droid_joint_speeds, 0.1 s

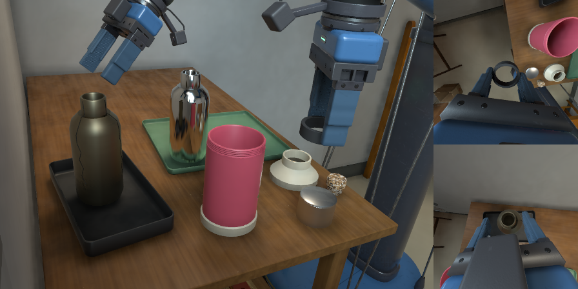R joints -4 31 64 1 -54 -1, 766 -168 263, 66 5 -75, 8 -100 0, 71. L joints -3 30 77 0 -107 149, 607 186 268, 0 0 -100, -56 -83 0, 54. Torso joints 845. Base. Camera 1001 454 461, -56 -69 -46, -80 60 7

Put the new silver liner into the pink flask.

[0.03, -0.49, 1.02, 0.02, -0.80, -0.02, 0.25, 0.00, 0.00, 0.00, 0.00, 0.00, 0.00, 0.53, 0.000, 0.000, 0.000, 0.00]
